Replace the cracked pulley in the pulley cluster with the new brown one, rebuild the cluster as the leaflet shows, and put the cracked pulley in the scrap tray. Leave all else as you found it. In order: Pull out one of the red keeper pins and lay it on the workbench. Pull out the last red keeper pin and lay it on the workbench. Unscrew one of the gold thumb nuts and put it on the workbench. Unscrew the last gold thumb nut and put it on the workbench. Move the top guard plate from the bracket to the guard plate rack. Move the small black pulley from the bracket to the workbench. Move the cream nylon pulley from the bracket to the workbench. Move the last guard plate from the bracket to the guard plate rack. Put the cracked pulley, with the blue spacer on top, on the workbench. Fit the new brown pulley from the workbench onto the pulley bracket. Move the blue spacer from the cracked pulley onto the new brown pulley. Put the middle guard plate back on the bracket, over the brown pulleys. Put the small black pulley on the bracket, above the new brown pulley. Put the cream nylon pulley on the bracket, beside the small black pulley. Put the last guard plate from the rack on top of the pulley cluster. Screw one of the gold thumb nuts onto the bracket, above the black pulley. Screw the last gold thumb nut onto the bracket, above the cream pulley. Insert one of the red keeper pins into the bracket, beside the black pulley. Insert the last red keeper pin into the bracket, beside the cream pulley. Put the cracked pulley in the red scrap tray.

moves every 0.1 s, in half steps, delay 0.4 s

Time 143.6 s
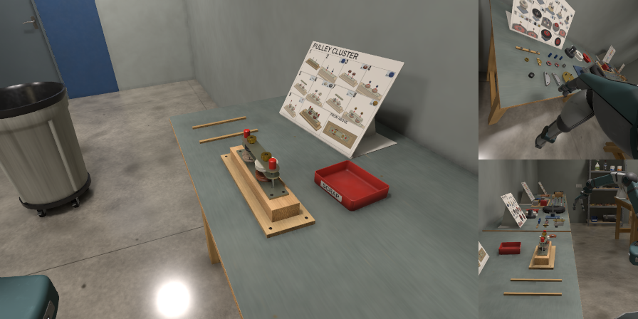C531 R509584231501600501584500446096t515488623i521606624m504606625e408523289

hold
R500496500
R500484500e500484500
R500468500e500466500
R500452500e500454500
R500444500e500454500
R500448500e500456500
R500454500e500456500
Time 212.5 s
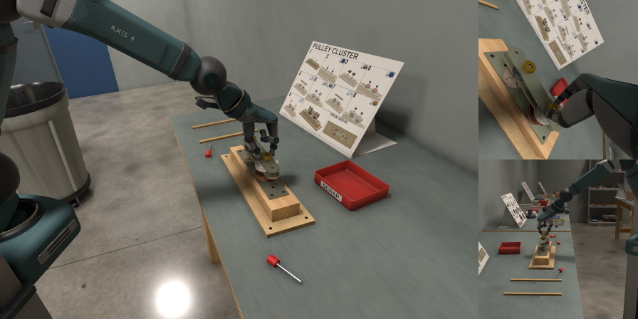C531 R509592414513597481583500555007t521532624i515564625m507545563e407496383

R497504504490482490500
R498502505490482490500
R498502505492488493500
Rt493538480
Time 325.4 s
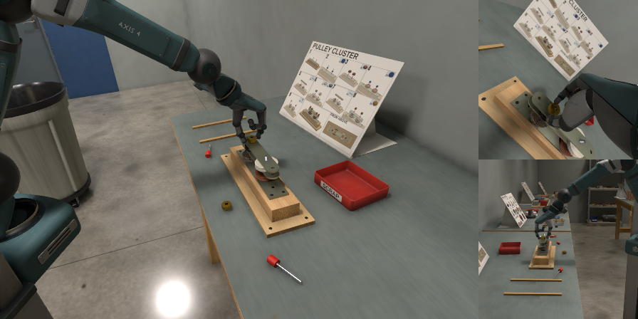C531 R501592437500600500590500543015t514526624i516567625m507544570e407497389

Rt496512497i504488496
Ri504487496
Rt497513498i504487497
Rt498514498i503487497
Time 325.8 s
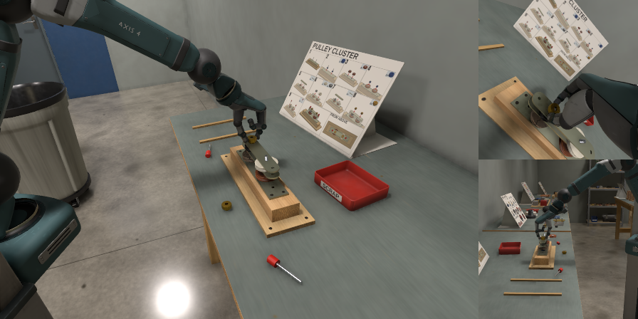C531 R501592437500600500590500543010t513529624i517564626m507544570e407497389

Rt499515499i501487497
Rt501514498i499487496
R502502499t496501500i503499500
Rt495498500i505502500
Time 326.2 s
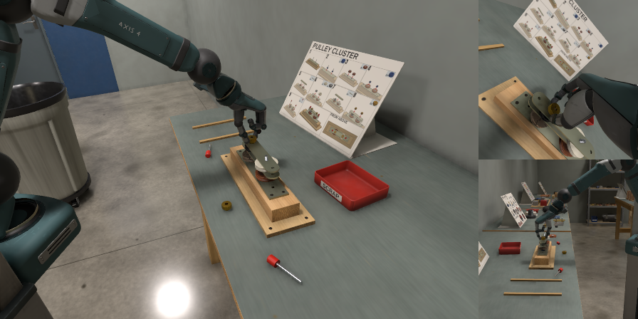C531 R501592437500600500590500543006t506532624i525561626m507544570e406497389

Rt496497500i503503500
R502500499t502495500i499506500
Rt509493500i491508500
R498500501t514492500i486507500
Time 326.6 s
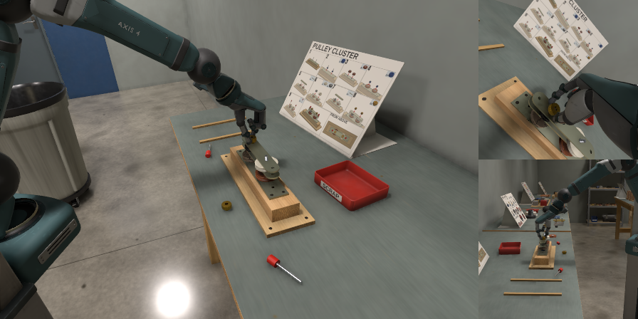C531 R501592437500600500590500543002t501534624i529559625m507544570e406497389

Rt513495500i487504500
Rt509501499i493498499
Rt504509498i498491498
Rt502513497i501487497
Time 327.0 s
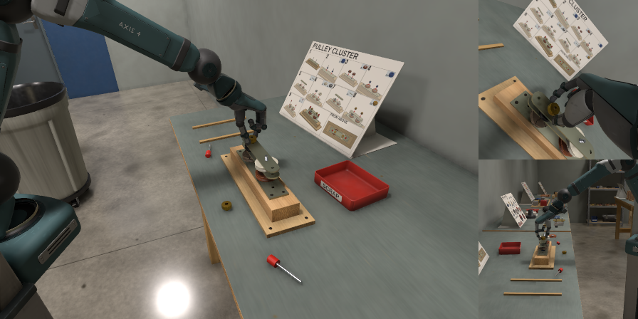C531 R501592437500600500590500543012t504528624i525566626m507544570e407497389

Rt498511498i501487498
R500498500i502488498
Rt497510498i503488497
Rt497511497i504488496
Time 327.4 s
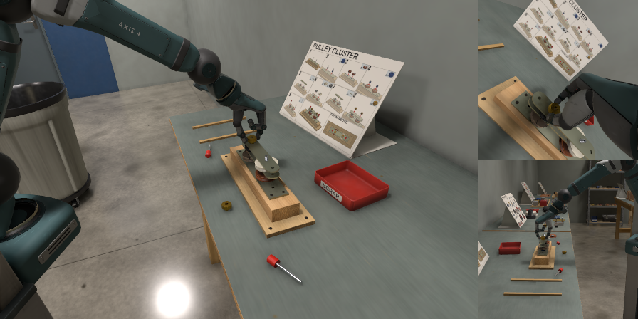C531 R501592437500600500590500543011t515529623i516565625m507544570e407497389

Rt497512497i505488496
Rt497513498i505487497
Rt497514498
Rt499514498i502487497
